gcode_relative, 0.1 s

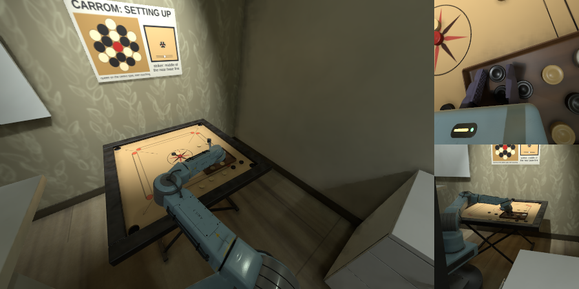R 749 -55 526, 77 7 -64, 10 -100 0, 37. Base. Camera 22 152 1131, 77 -30 -56, -36 -93 0

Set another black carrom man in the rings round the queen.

G91 G1 X-0.1 Y1.1 Z-1.1
